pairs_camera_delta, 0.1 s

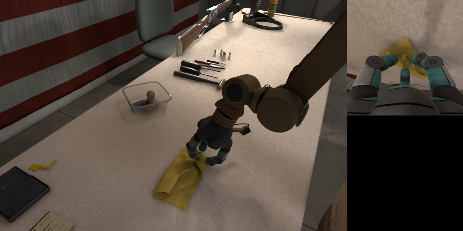R 83 105 728, -36 75 55, -16 53 -83, 33, tips 0 -27 119, 23 13 120, -23 13 120. Camera 1297, 3 -80 -60

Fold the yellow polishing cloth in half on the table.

position x=+10 y=-10 z=-1 rotation rx=+0.0 ry=+6.3 rz=-6.9 grip=+11 thumb thumb_x=+0 thumb_y=-5 thumb_z=+0 index index_x=+5 index_y=+2 index_z=+0 middle middle_x=-5 middle_y=+2 middle_z=+0
